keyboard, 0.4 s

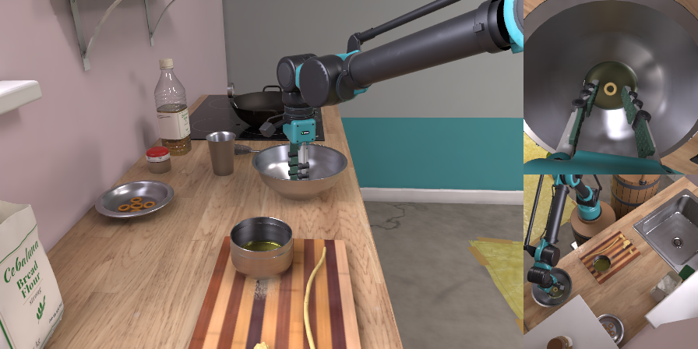R 74 413 826, 0 100 0, -24 0 97, 44. Camera 439, -1 43 90, 100 3 0

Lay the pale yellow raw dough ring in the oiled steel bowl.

> r4
